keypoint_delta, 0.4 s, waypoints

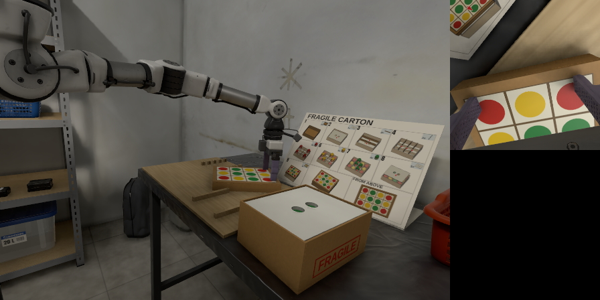R 175 249 782, 0 100 0, 5 0 -100, 110. Base. Camera 302, 1 22 98, 100 -6 0

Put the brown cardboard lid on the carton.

R492503510493500500509500501
